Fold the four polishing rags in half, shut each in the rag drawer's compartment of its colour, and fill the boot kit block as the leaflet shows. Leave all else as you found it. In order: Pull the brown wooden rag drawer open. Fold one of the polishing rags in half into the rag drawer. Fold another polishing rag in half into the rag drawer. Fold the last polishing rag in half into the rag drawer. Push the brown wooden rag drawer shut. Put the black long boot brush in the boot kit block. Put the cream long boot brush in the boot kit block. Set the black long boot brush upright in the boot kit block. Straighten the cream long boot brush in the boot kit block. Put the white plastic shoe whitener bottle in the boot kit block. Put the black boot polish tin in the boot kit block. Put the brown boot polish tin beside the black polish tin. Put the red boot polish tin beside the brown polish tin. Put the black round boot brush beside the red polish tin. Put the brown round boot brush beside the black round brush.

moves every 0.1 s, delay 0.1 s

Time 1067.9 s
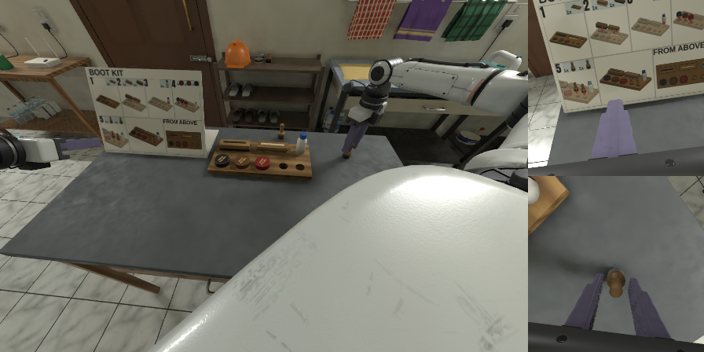C548 R584611378500600500583500556026e613533309 L378583360509554584599500489000e393554232 E460549

hold
R500499500499500500474
hold
R500500500500500500500
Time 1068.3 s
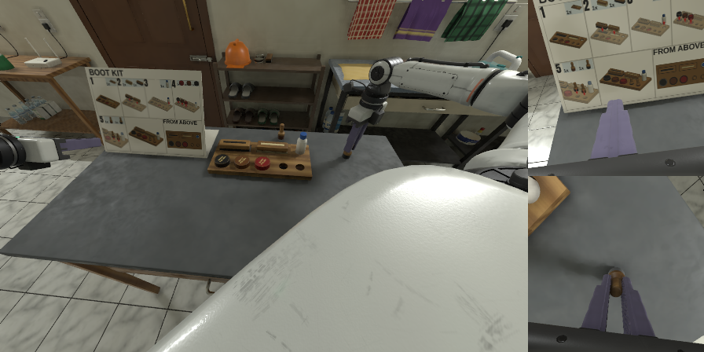C548 R584610378500600499583501555016e612533310 L378583360509554584599500489000e393554232 E460549

hold
hold
hold
R499496500
R498492499
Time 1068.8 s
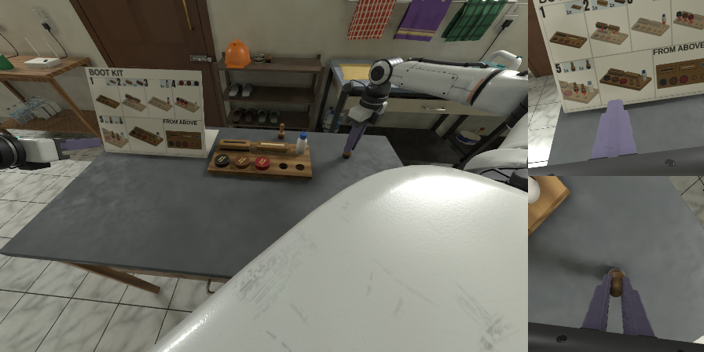C548 R584610378500600499583501555016e613533309 L378583360509554584599500489000e393554232 E460549

R496487498e502503498
R493483496
R487481493
R480481491
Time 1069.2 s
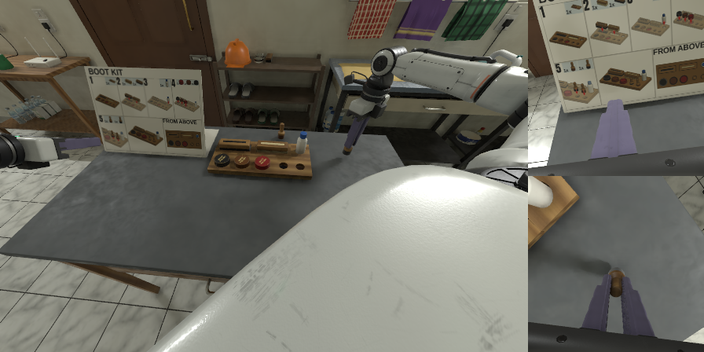C548 R580602376500600499583500555016e613533309 L378582360509554584599500489000e393554232 E460549

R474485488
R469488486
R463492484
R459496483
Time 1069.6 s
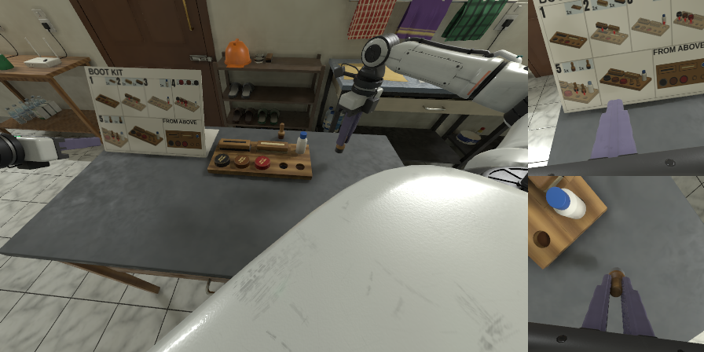C548 R566597370500600500583500555016e612533311 L378582360509554584599500489000e393554232 E460549

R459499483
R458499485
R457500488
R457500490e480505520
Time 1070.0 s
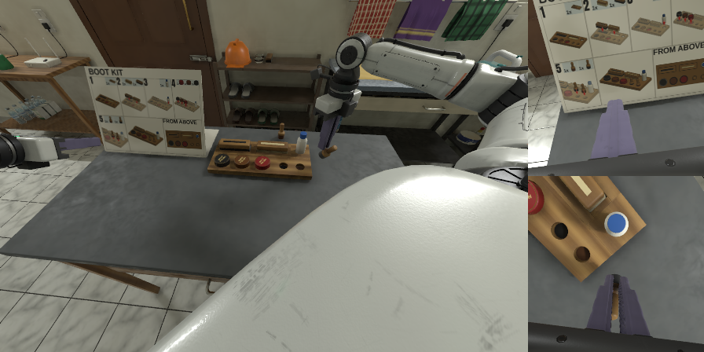C548 R548596364500600499583500555000e606536318 L378582360509554584599500489000e393554232 E460549

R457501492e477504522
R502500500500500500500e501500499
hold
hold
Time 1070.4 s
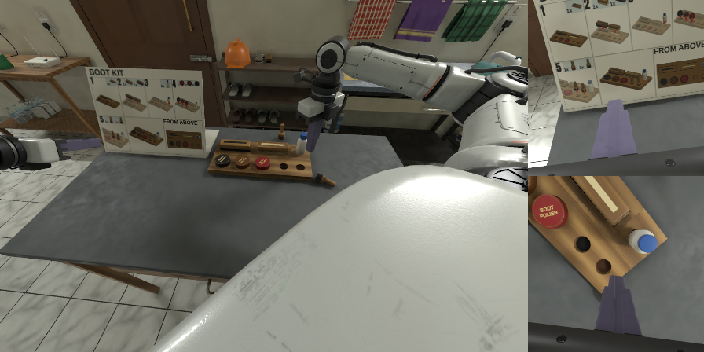C548 R543597363501600499583500555000e604537320 L378583360509554584599500489000e393554232 E460549

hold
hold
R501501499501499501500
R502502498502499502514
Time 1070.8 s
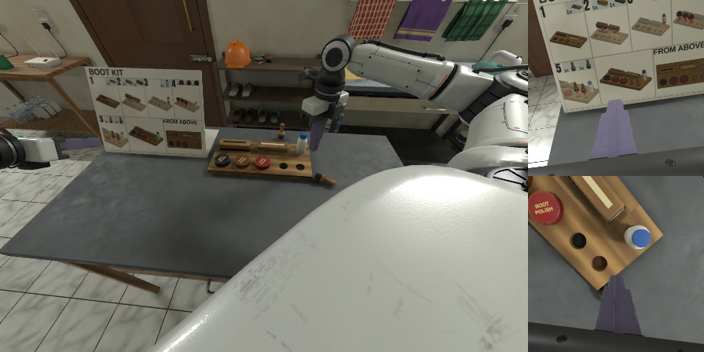C548 R543597363500600500583500556000e604537319 L378582360509554584599500489000e393554232 E460549

R503503497503498503507
R504504496504497504510
R506505494505496506500
R507505493507495508500
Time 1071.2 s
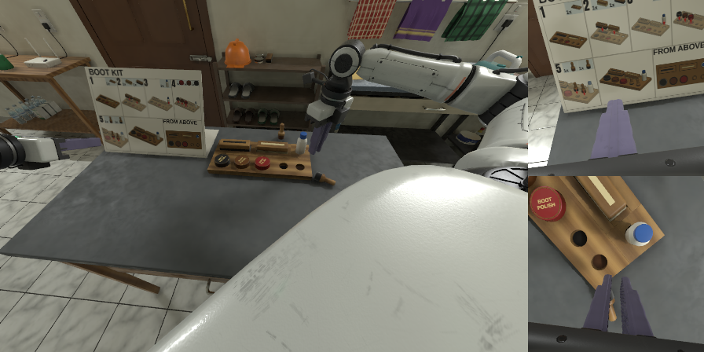C548 R545599361493600506580502559004e610534313 L378582360509554584599500489000e393554232 E460549

R507506491508494509511
R508506490508494509514
R508507490508494509500
R508507490508493509506
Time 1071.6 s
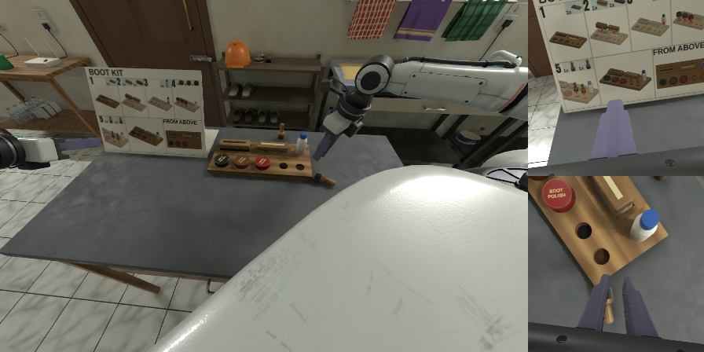C548 R548601357479596518574504567021e619528297 L378582360509554584599500489000e393554232 E460549

R508506490508493509500
R508506490508494510506
R508506489509494510500
R508506489509494509505
